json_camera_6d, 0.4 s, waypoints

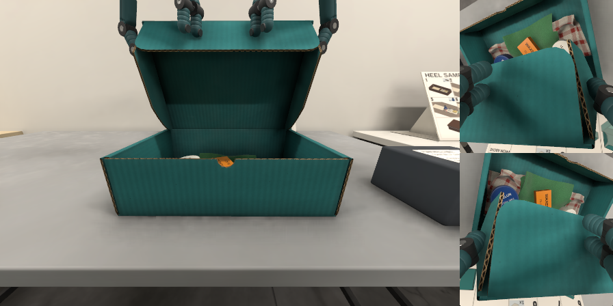R 91 -169 232, -30 93 20, -88 -19 -44, 91, tips 0 -56 145, 12 50 147, -12 54 147. L -100 -168 233, 31 93 18, -86 20 47, 89, tips 0 56 145, 12 -48 147, -12 -52 146. Base. Head 0 19. Camera 150, 0 -95 -32
{"right": {"position": [0.091, -0.169, 0.232], "rotation": [0.369, 0.309, -0.877, -0.879, -0.192, -0.437], "gripper": 0.091, "thumb": [0.000, -0.056, 0.145], "index": [0.012, 0.050, 0.147], "middle": [-0.012, 0.054, 0.147]}, "left": {"position": [-0.100, -0.168, 0.233], "rotation": [-0.402, 0.298, -0.866, -0.862, 0.196, 0.467], "gripper": 0.089, "thumb": [0.000, 0.056, 0.145], "index": [0.012, -0.048, 0.147], "middle": [-0.012, -0.052, 0.146]}, "base": [0.000, 0.000, 0.000], "head": [0.000, 0.331]}

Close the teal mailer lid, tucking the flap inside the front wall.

{"right": {"position": [0.088, -0.128, 0.215], "rotation": [0.426, 0.303, -0.853, -0.880, -0.079, -0.468], "gripper": 0.067, "thumb": [0.000, -0.040, 0.145], "index": [0.012, 0.042, 0.147], "middle": [-0.012, 0.046, 0.147]}, "left": {"position": [-0.097, -0.126, 0.216], "rotation": [-0.458, 0.288, -0.841, -0.864, 0.078, 0.497], "gripper": 0.066, "thumb": [0.000, 0.039, 0.145], "index": [0.012, -0.039, 0.147], "middle": [-0.012, -0.041, 0.147]}, "base": [0.000, 0.000, 0.000], "head": [0.002, 0.331]}
